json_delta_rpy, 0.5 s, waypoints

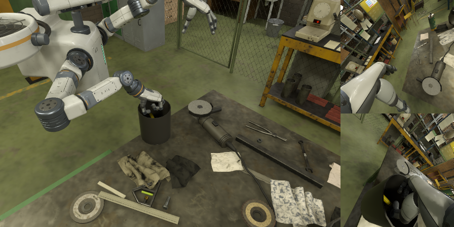R 362 -220 130, 7 -12 -99, 87 50 0, 13, tips 17 27 106, 17 67 107, 6 43 74, -10 40 66, -21 39 58. L 543 -42 418, 0 0 -100, -100 0 0, 96, tips 15 12 123, 21 -106 124, 4 -106 125, -13 -107 122, -28 -104 102. Camera 460 -952 761, -3 76 -65, 100 3 0

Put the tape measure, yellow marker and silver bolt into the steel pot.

{"right": {"position": {"x": 8.8, "y": -47.2, "z": 40.8}, "rotation": {"roll": 0.9, "pitch": 0.0, "yaw": -6.0}, "grip": 0.11, "thumb": {"thumb_x": 0.0, "thumb_y": 2.6, "thumb_z": -0.2}, "index": {"index_x": 0.1, "index_y": -2.5, "index_z": -0.1}, "middle": {"middle_x": 0.0, "middle_y": 1.0, "middle_z": 0.0}, "ring": {"ring_x": 0.0, "ring_y": 0.1, "ring_z": -1.0}, "little": {"little_x": 0.7, "little_y": 0.0, "little_z": 0.8}}, "left": {"position": {"x": -0.1, "y": 0.0, "z": 0.0}}}
